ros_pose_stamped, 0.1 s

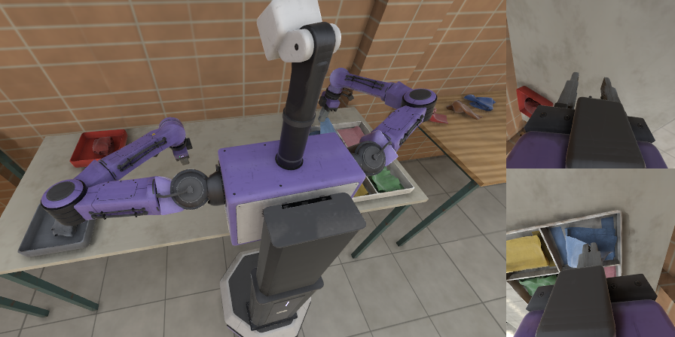R 518 -378 966, 1 11 -99, 100 -3 1, 2. L 401 292 958, 34 -2 -94, -93 -14 -34, 44. Base. Camera -306 190 1667, 63 -17 -76, -23 -97 3
right_pose: {position: {x: 0.5182, y: -0.3781, z: 0.9656}, orientation: {x: -0.717, y: -0.695, z: -0.044, w: 0.036}}
right_gripper: {position: 0.0024}
left_pose: {position: {x: 0.4012, y: 0.2925, z: 0.9579}, orientation: {x: -0.743, y: 0.647, z: -0.137, w: 0.108}}
left_gripper: {position: 0.0441}
base: {forward: 0.0000, left: 0.0000, turn_left: 0.000}

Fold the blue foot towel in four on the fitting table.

right_pose: {position: {x: 0.5115, y: -0.3783, z: 1.0092}, orientation: {x: -0.715, y: -0.693, z: -0.064, w: 0.059}}
right_gripper: {position: 0.0002}
base: {forward: 0.0002, left: 0.0000, turn_left: 0.000}
